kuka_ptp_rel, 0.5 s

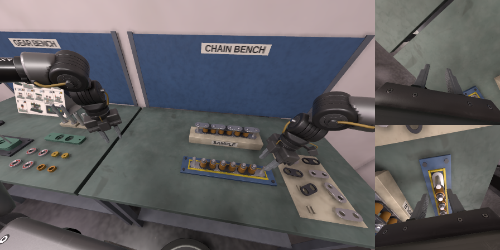R joints 110 42 -115 112 -62 15 -117, 491 -245 98, -3 22 -98, -99 -14 0, 46. L joints 135 55 -131 121 -76 19 12, 430 405 171, 0 0 -100, 68 -73 0, 39. Torso joints 710. Base. Camera 133 18 565, 74 15 -66, 20 -98 0

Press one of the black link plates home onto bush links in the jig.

R: PTP_REL {A1 3.85, A2 2.77, A3 -5.45, A4 -6.26, A5 -7.14, A6 -0.91, A7 -3.83}
R: GRIP(49.0)
L: PTP_REL {A1 0.33, A2 0.00, A3 0.04, A4 -0.07, A5 -0.22, A6 0.33, A7 -0.12}
SET_torso({t1 -2.5})
